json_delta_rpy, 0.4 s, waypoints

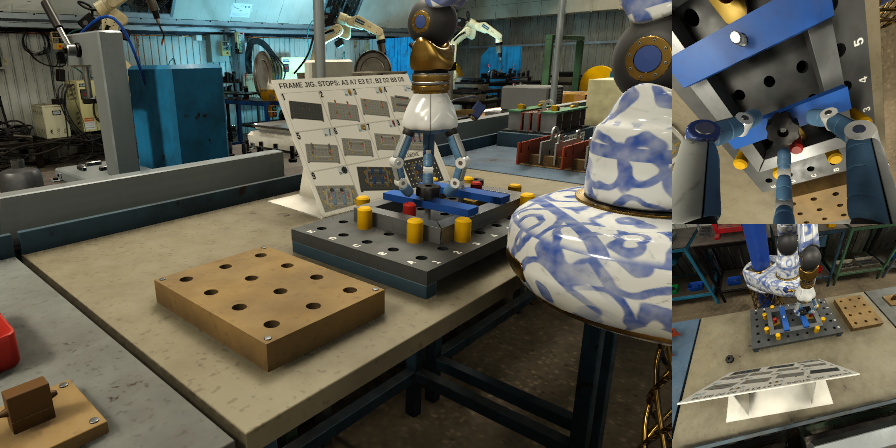R 293 -216 100, -1 0 -100, 14 99 0, 57, tips 0 -37 146, 32 18 146, -31 18 147. Base. Camera 432 638 298, 2 -96 -29, -100 -1 -2

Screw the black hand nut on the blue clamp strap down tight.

{"arm": {"position": {"x": 0.0, "y": 0.2, "z": -0.3}, "rotation": {"roll": 0.0, "pitch": 0.0, "yaw": 2.9}, "grip": 0.38, "thumb": {"thumb_x": 0.0, "thumb_y": 2.5, "thumb_z": 0.0}, "index": {"index_x": -2.5, "index_y": -1.0, "index_z": 0.0}, "middle": {"middle_x": 2.5, "middle_y": -2.0, "middle_z": 0.0}}, "base": {"forward": 0.0, "left": 0.1, "turn_left": 0.0}}
